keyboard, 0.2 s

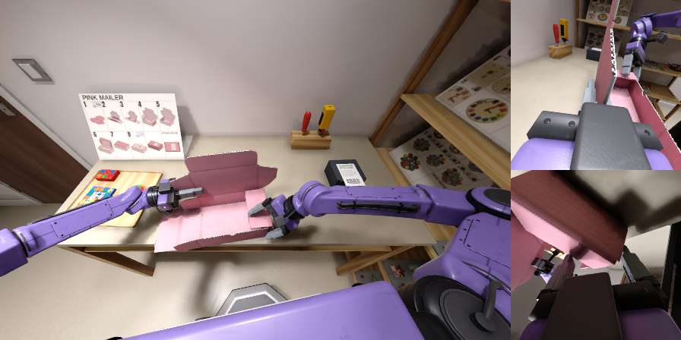R 18 542 226, -68 74 -2, 58 52 -62, 86. L -193 491 327, 97 3 23, 22 3 -97, 7. Base. Camera 619, 0 77 64, 100 0 0

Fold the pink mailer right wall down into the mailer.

R> d1 k1 l1 x9 L> s1 x6
